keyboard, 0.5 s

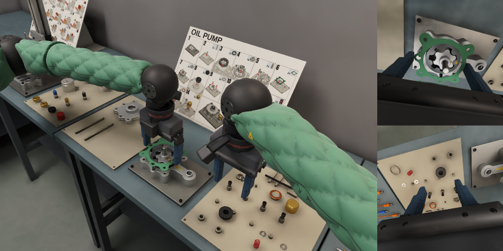R 107 482 423, 0 100 0, -77 0 64, 60. L -58 539 587, 0 100 0, 77 0 -64, 105. Base. Camera 1388, 2 61 79, 100 -3 0

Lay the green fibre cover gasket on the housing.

L> d1 f7 x3
